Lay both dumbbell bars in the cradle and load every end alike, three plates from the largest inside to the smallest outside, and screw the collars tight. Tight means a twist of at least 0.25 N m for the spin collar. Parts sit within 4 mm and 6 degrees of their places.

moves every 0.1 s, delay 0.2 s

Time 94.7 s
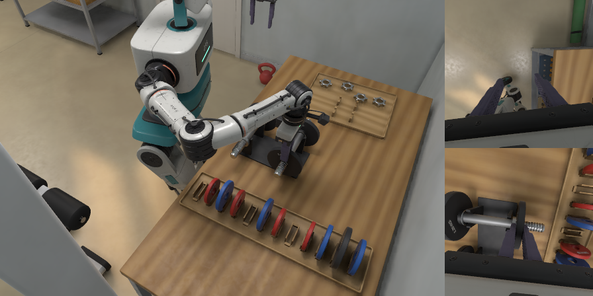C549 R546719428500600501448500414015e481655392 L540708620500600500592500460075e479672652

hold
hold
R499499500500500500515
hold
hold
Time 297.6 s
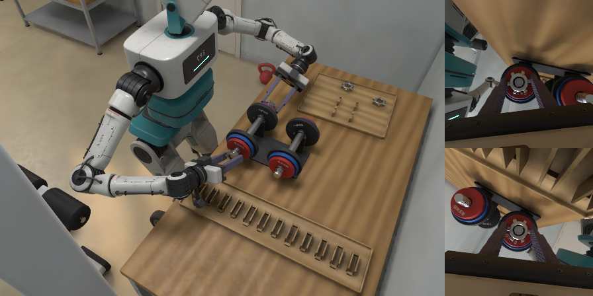C549 R504726436558540571418528550055e393711402 L541725497443541429582531452055e541707608

R500500501509500515500 L501501499491501485500
R500500501509500515500 L501501499491501485500
R501500501509500515500 L501501500490500485500
R501500501509500515500 L500501500490501484500
R500500501509500515500 L500501500491501485500
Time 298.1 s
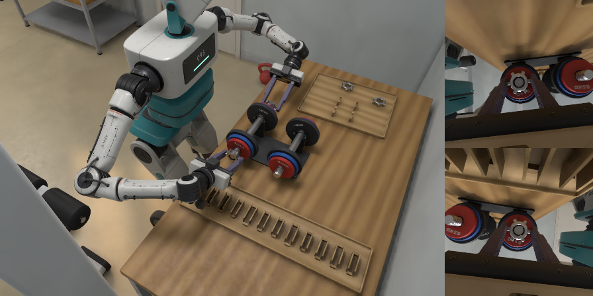C549 R504726437545542579415494552055e401708397 L541725497455542421586496449055e536704616

R500500501509500515500 L500501500492501485500
R500500501509500515500 L501500500491501485500
R500500501509500515500 L501500500491501485500
R500500501509500515500 L501500500491501484500
R500500501509500515500 L501500500491501484500
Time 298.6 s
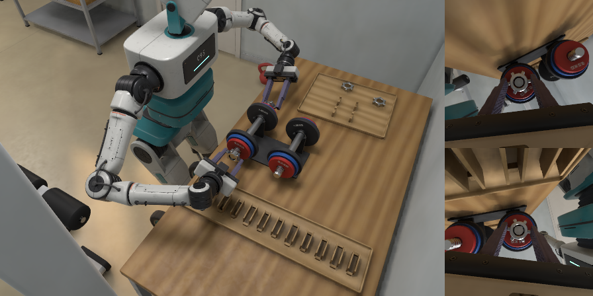C549 R504725437533539586422460548055e409709394 L541725497467539414580462453055e531702622

R500500501509500515500 L500500500492501485500
R501500501509500515500 L500500500492501485500
R501499501509500515500 L500500500491501484500
R500499501509500515500 L500500499491501484500
R500499501509500515500 L500500499492501485500
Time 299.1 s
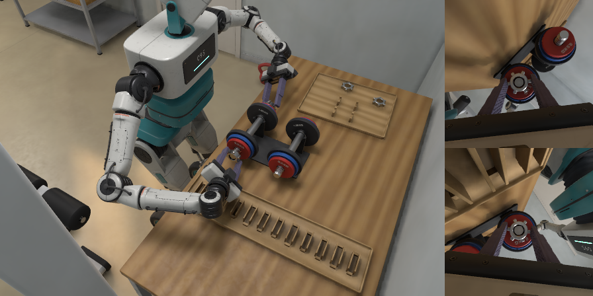C549 R503725437522531592438431538055e417711394 L541725497478531407564433463055e524703626

R501500501509500515500 L500500499492501485500
R501500501508500512500 L500500500493501488500e488511500
R501500500505500508500 L500501500496500491500e492507500
R501500500503500504500 L500501500498500495500e496504499
hold
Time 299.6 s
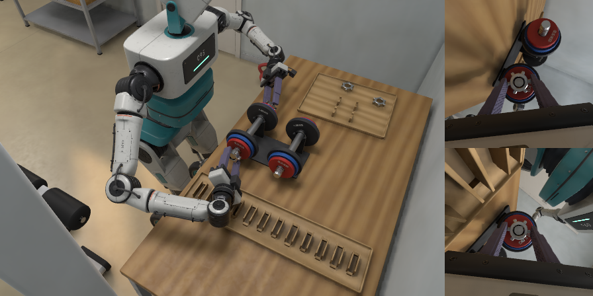C549 R503725437515522596457413526055e421712394 L542725497485522404545415474055e516710627

hold
hold
hold
R501500500500500499515 L500501500501501500515
hold
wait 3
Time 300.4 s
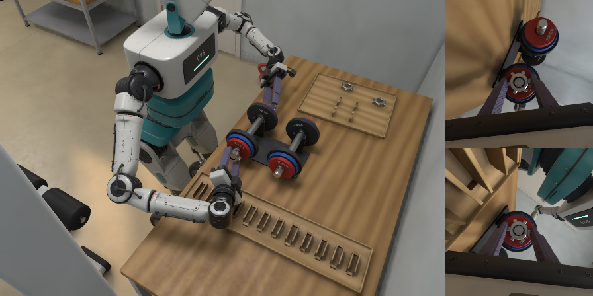C549 R503725437515521597459413526055e422712394 L541725497485521403544414474070e516710627

R500501500500500500500
hold
R500500500499500497500 L500500500501500503500
R500500500496500494500 L499500500503500506500
R500501500494500490500 L499500500506500510500
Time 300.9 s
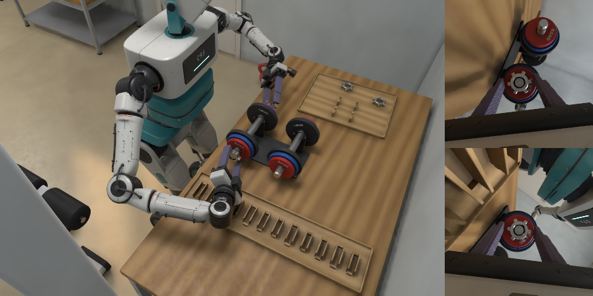C549 R504725437515521596457414526070e422713394 L542725497484522404545415473070e517710627

R500501500492500487500 L500500500508500513500
R500500500491500485500 L500501500509500515500
R501500500491500484500 L500501501509500515500
R500501499491500485500 L500500501509500515500
R500501499491500485500 L499500500510500515500
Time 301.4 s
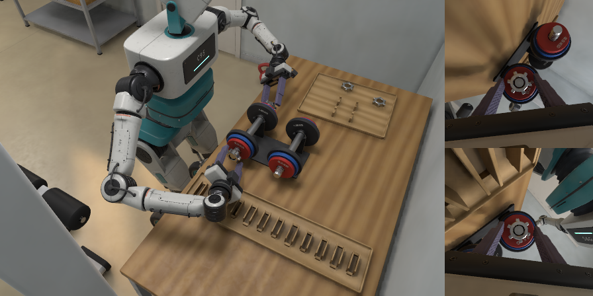C549 R504725437522531592438432538070e417711394 L541725497477531408564433462070e525703626

R501500499491500484500 L499501500510500515500
R501500500491500485500 L500500500509499516500
R500500500491500485500 L500500500509499516500
R500500499491500484500 L499500501509500515500
R501500499491500485500 L499500501509500515500
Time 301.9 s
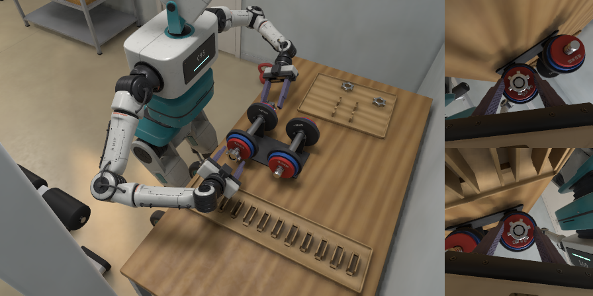C549 R504725437533539586421461548070e409709394 L541725497467539414580464453070e531702622

R501500500491500485500 L500500500509500515500
R501501499491500485500 L500500500509500515500
R501501499491500485500 L499500500509500515500
R501500499492500484500 L499501500509500515500
R500500499491500484500 L500501501509500515500
